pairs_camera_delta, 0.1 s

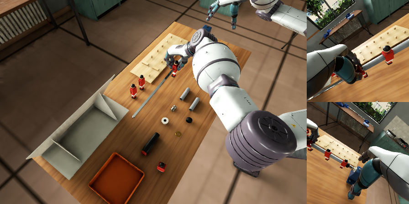R 366 -434 939, -1 54 84, -82 -48 30, 119, tips 21 -14 152, 30 130 154, 6 130 155. L 119 -195 936, -1 54 84, 82 48 -30, 18, tips 21 -38 153, 33 -77 154, 9 -76 155. Camera 1619, 1 -54 -84

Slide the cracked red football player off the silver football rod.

R: position x=+0 y=+0 z=+0 | L: position x=-22 y=+27 z=-18 rotation rx=+0.1 ry=+0.0 rz=-0.1 grip=-15 thumb thumb_x=+2 thumb_y=-22 thumb_z=-7 index index_x=-1 index_y=+10 index_z=-3 middle middle_x=-1 middle_y=+11 middle_z=-5
